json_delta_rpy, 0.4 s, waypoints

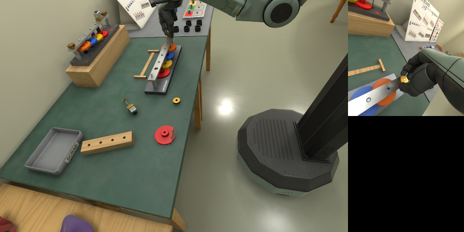R 686 -107 918, 0 0 -100, 56 -83 0, 18, tips 20 36 148, 31 73 150, 7 73 149, -13 51 68. Base. Camera 448 663 1310, 24 -58 -78, -97 -20 -15

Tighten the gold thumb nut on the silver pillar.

{"arm": {"position": {"x": -0.1, "y": -1.3, "z": 1.1}, "rotation": {"roll": -0.2, "pitch": -0.2, "yaw": -36.9}, "grip": 0.03, "thumb": {"thumb_x": 0.5, "thumb_y": 11.2, "thumb_z": -2.9}, "index": {"index_x": -1.3, "index_y": -6.2, "index_z": -1.9}, "middle": {"middle_x": -0.1, "middle_y": -4.6, "middle_z": -1.9}, "ring": {"ring_x": 0.0, "ring_y": 0.0, "ring_z": -1.0}}, "base": {"forward": 0.1, "left": 0.0, "turn_left": 0.0}}
